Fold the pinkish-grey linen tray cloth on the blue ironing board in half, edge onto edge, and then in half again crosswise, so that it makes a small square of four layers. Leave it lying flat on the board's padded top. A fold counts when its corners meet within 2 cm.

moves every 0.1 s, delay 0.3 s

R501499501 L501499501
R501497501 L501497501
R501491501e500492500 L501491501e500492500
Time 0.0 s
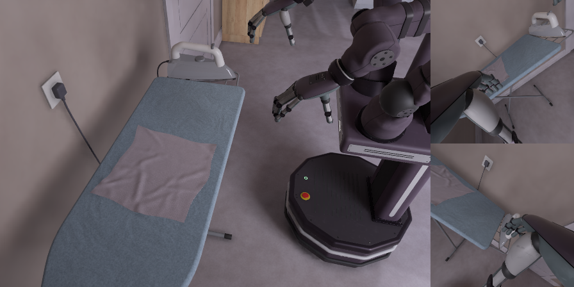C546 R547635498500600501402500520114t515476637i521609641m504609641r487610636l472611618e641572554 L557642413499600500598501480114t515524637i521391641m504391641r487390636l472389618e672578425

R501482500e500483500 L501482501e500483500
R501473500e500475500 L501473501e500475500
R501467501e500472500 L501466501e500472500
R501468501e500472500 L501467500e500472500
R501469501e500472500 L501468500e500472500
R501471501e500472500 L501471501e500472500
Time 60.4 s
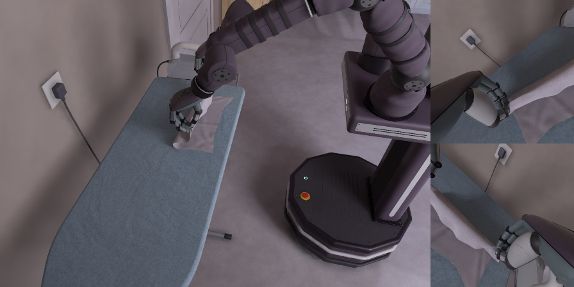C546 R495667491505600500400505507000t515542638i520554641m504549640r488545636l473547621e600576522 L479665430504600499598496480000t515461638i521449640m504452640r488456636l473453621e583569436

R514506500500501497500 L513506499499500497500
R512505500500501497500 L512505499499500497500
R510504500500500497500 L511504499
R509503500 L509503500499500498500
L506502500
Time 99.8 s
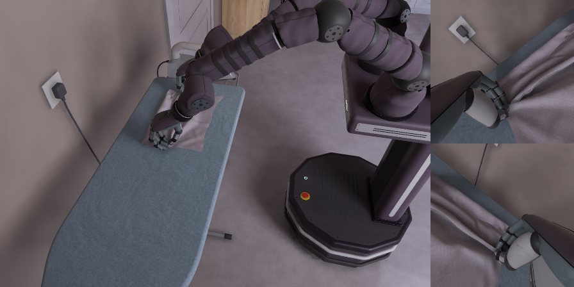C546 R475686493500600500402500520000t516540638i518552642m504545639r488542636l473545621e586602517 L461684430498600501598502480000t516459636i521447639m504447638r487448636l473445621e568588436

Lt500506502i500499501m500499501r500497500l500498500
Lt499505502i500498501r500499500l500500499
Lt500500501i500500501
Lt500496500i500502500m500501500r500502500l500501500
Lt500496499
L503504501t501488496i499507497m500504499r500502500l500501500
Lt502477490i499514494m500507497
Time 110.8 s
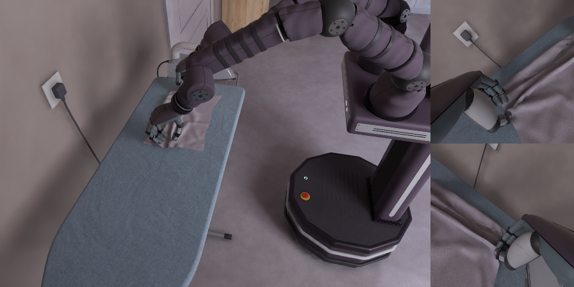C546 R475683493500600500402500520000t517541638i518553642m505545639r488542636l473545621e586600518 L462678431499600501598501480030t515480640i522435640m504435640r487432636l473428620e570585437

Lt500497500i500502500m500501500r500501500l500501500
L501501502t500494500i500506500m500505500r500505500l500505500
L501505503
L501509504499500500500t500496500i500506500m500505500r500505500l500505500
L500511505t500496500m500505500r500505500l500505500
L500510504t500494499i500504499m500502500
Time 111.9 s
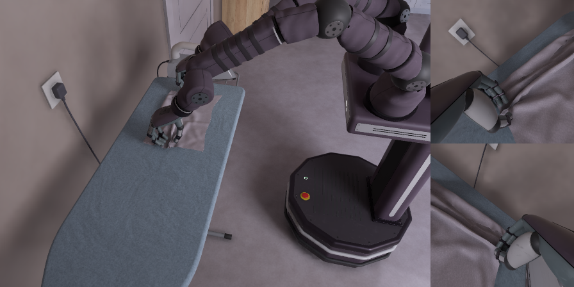C546 R475683493500600500402500520000t517541638i518553642m505545639r488542636l473545621e586600518 L461683432499600500598501480022t515477639i521440640m504438640r487439636l473437620e568587438

Lt500493498i500503499m500501499
Lt500494499r500504500l500504500
L502499501t500498500i500501500m500501500r500502500l500502500
L502501501t500502501
L501502501r500501500l500501500
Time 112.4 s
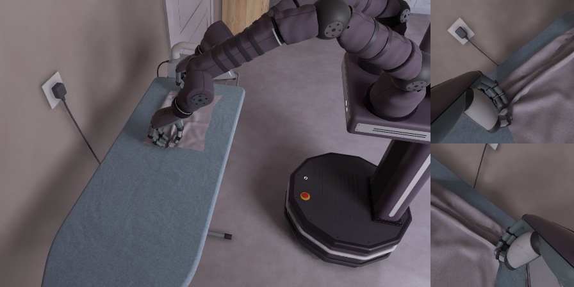C546 R475683493500600500402500520000t517541638i518553642m505545639r488542636l473545621e586600518 L461683432499600500598501480018t515474639i521441640m504440640r487443636l473441620e568587438

L501503501t500505501i500497501m500499501r500494500l500494500
L501504501
L502498501m500499500
hold
Lt500504501
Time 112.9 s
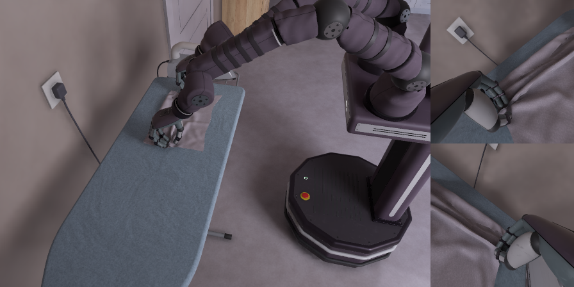C546 R475683493500600500402500520000t517541638i518553642m505545639r488542636l473545621e586600518 L461684432499600500598501480018t515473639i521442640m504440640r487443636l473441621e568587438

Lt500503500
Lt500503500
hold
hold
L501499500t500503500i500496500m500496500r500496500l500496500
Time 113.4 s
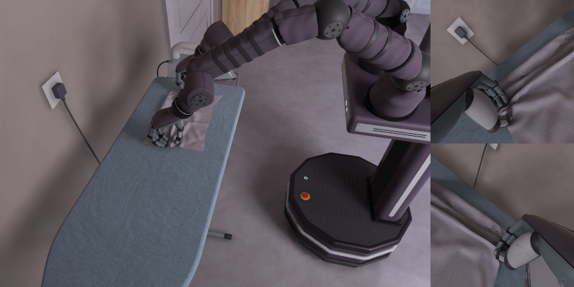C546 R475683493500600500402500520000t517541638i518553642m505545639r488542636l473545621e586600518 L461684432499600500598501480022t515477640i521440641m504439640r487439636l473436621e568587438

L501501500
L501502500t500502500
L501504501
Lt500506500i500494500m500495500r500495500l500495500
Lt500507500i500493500
Lt500507500i500493500
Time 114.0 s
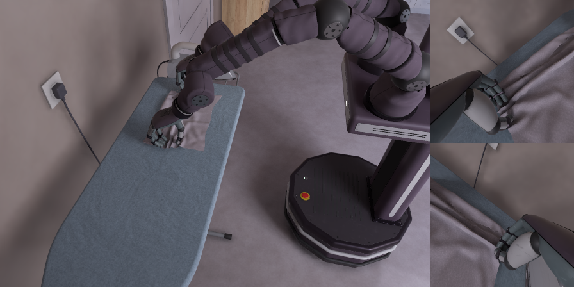C546 R475683493500600500402500520000t517541638i518553642m505545639r488542636l473545621e586600518 L461684432499600500598501480029t515480639i521436640m504436640r487435636l473433621e568587438

Lt500507500
Lt500512501i500492501m500495501r500496500l500495500
Lt500512501i500491501m500494501
L503504500t500511501m500494500r500497500
Lt501510500
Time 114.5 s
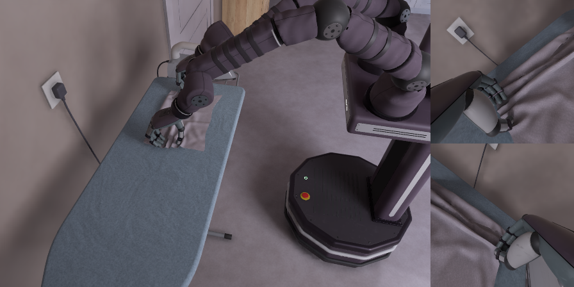C546 R475683493500600500402500520000t517541638i518553642m505545639r488542636l473545621e586601518 L461684432499600500598501480037t515483639i521430640m504431640r487430636l473428621e567588438

L503504500t501499500i500503500m500503500r500505500l500506500
Lt501489499i500508499m500507499
Lt501477497i499514497m500509498
Lt502474496i499514497m500507498r500502500
Lt501483497i500507498l500501500
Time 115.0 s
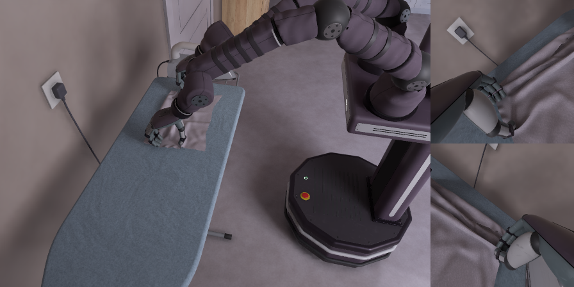C546 R475683493500600500402500520000t517541638i518553642m505545639r488542636l473545621e586601518 L461684432499600500598501480052t515492639i521424640m504426640r487428636l473425621e567588438

Lt500501501i500497501m500497501r500498500l500498500
L502499501t499519503i501488503m500490502r500492500l500492500
L502498501t499525503i501484503m500487502r500490500l500490500
L502499501t499524502i501486502m500489501
Lt499518501i500490501m500495501
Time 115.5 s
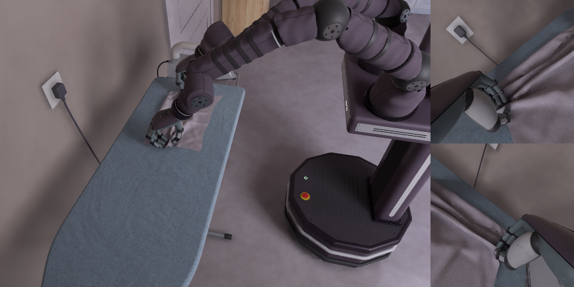C546 R475683493500600500402500520000t517541638i518553642m505545639r488542636l473545621e586601518 L461685432499600500598501480016t516468636i520438637m504435638r487432636l473429621e567588438

L502499501t499513501i500493501m500499501
Lt500505500i500499500r500505500l500505500
Lt500494500i500506500m500502500
Lt501483499i500511499m500504499
Lt501478498i499512498m500505498
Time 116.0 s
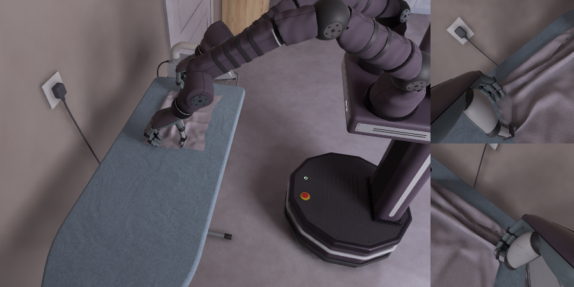C546 R475683493500600500402500520000t517541638i518553642m505545639r488542636l473545621e586600518 L461684432499600500598501480060t515496640i521420641m504421641r487422636l473419621e568587438

Lt501485499m500505499r500503500l500502500
Lt500497500i500503500r500504500l500504500
Li500502501m500505501r500506500l500507500
Li500502501r500507500l500508500
Lt500502500i500502500m500504500r500507500l500507500
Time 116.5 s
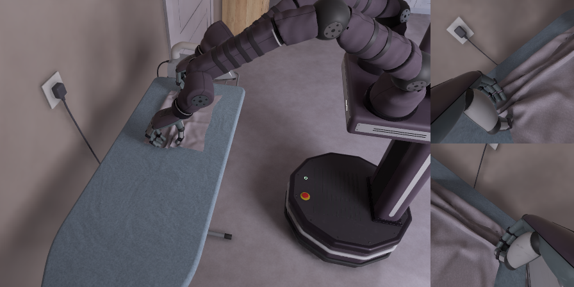C546 R475683493500600500402500520000t517541638i518553642m505545639r488542636l473545621e586600518 L461684432499600500598501480032t516477639i520433639m504428639r487428636l473425621e568587438

Li500502500m500503500r500505500l500505500
Lt500502500r500503500
Lr500502500l500502500
hold
Lt500502501
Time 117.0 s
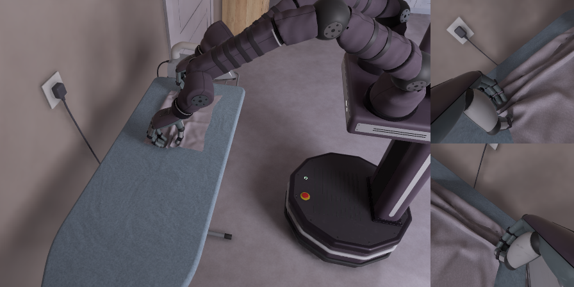C546 R475683493500600500402500520000t517541638i518553642m505545639r488542636l473545621e586600518 L461684432499600500598501480030t516479639i520435640m504433640r487438636l473435621e568587438

Lr500501500
hold
Lm500501500l500501500
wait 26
Ll500499500
Lt499507501i501494501m500495501r500493500l500492501
Lt499514501i501486501m500487501r500484500l500487501
L502499500t500517500i500483500m500484500r500479500l500483501
L502499500t500515500r500485500l500488500
Lt500511499i500495500l500490499
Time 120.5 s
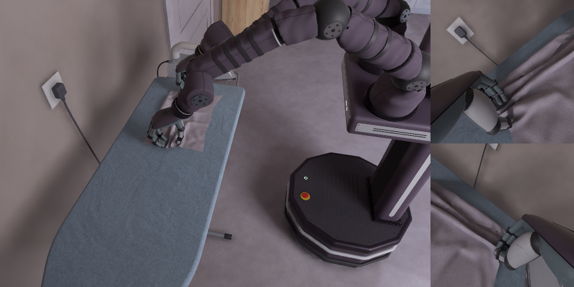C546 R475683493500600500402500520000t517541638i518553642m505545639r488542636l473545621e586600518 L461684432499600500598501480032t515481639i521435640m504434640r487439636l473435621e568587438

Lt500508499
hold
Lt500508499i500495500m500496500r500495500l500495500
L501500501i500494500
L501501501i500494500
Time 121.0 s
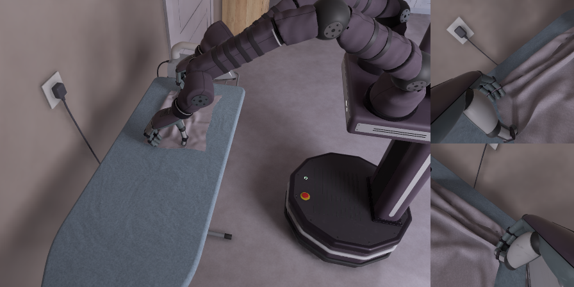C546 R475683493500600500402500520000t517541638i518553642m505545639r488542636l473545621e586600518 L461684432499600500598501480067t515500639i521418641m504418640r487417636l473415621e568587438

L501502501t500497501
L501502501i500501500m500501500r500506500l500506500
Lt500492501i500503500m500502500r500507500
Lt500490501i500505500
Li500505500m500502500l500502500
